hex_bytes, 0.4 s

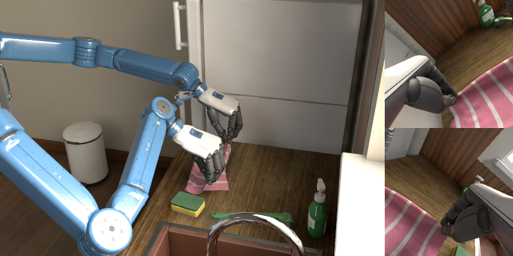R 25 924 1238, 16 99 -5, 95 -17 -26, 0, tips 21 54 178, 30 71 178, 5 69 178, -18 70 173, -40 73 155. L 93 932 1466, 16 99 -4, -94 17 29, 0, tips 21 -58 177, 30 -72 178, 5 -71 178, -18 -70 173, -39 -73 155. Camera 1001, -2 52 86, 100 4 0

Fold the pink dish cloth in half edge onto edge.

80D6CB5025517FA844FFF8008008008008008008008008008008008008008008007FC928508AA0803827FF8800800800800800800800800800800800800800800800
